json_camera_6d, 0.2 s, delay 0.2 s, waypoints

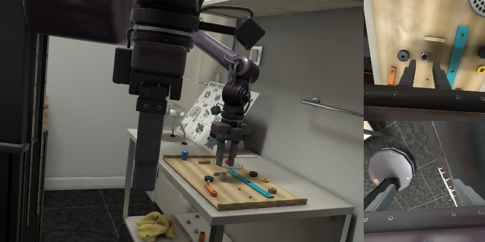R -36 40 369, -13 97 18, 3 19 -98, 110. L 131 125 1030, -13 98 18, 90 4 44, 31. Base. Camera 360, 13 -97 -18
{"right": {"position": [-0.036, 0.040, 0.369], "rotation": [0.990, 0.126, 0.058, 0.034, 0.190, -0.981], "gripper": 0.110}, "left": {"position": [0.131, 0.125, 1.030], "rotation": [-0.421, -0.216, 0.881, 0.897, 0.043, 0.440], "gripper": 0.031}, "base": [0.000, 0.000, 0.000]}

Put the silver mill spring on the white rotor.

{"right": {"position": [-0.036, 0.040, 0.369], "rotation": [0.990, 0.125, 0.058, 0.034, 0.189, -0.981], "gripper": 0.110}, "left": {"position": [0.131, 0.128, 1.032], "rotation": [-0.429, -0.214, 0.878, 0.894, 0.039, 0.446], "gripper": 0.031}, "base": [0.000, 0.000, 0.000]}
